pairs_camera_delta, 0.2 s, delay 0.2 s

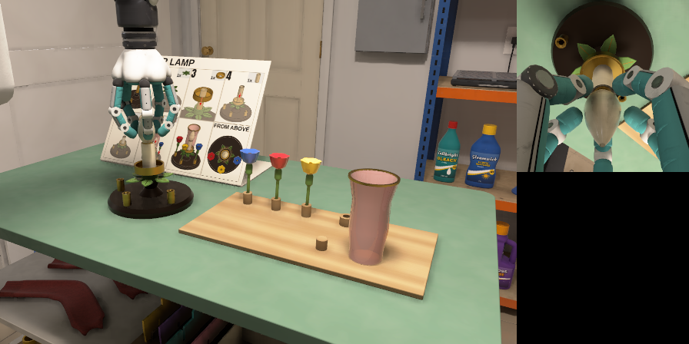R -215 -83 807, -1 94 33, 81 20 -55, 40, tips 0 -28 147, 26 -9 147, 17 23 147, -16 23 147, -27 -8 147. Base. Camera 338, 1 -95 -33

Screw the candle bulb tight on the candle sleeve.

position x=+0 y=+0 z=+1 rotation rx=+0.4 ry=-43.7 rz=-15.1 grip=+1 thumb thumb_x=+0 thumb_y=+0 thumb_z=+0 index index_x=+1 index_y=+0 index_z=+0 middle middle_x=-1 middle_y=+0 middle_z=+0 ring ring_x=+0 ring_y=+1 ring_z=+0 little little_x=+0 little_y=+0 little_z=+0 | base forward=+0 left=+0 turn_left=+0.0
